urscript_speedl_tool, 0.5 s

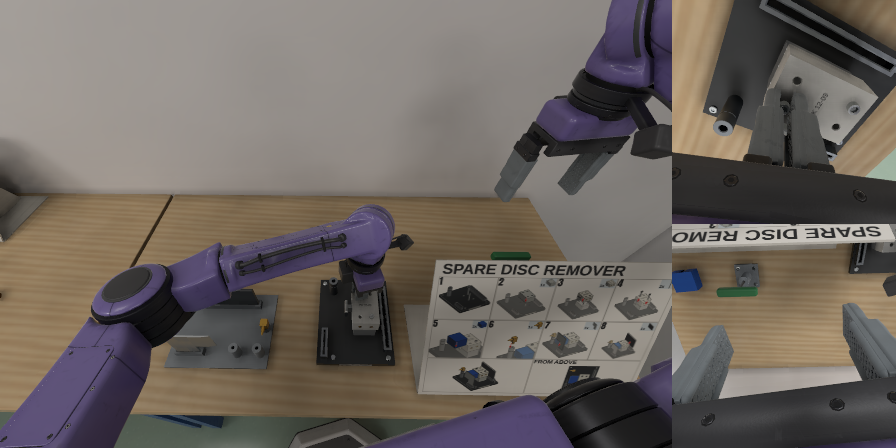R 297 276 310, 0 100 0, -99 0 -14, 94. L 53 561 288, 0 100 0, 24 0 -97, 9. Base. Camera 658, 0 76 65, 100 0 0

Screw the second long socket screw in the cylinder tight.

speedl(in_tool([0.000, 0.000, 0.000, 0.00, 0.00, 0.00]), a=5) # right
rq_move(0) # right
speedl(in_tool([0.001, 0.001, 0.000, -0.01, 0.00, -0.01]), a=5) # left
rq_move(206) # left
set_base([0.000, 0.000, 0.000])
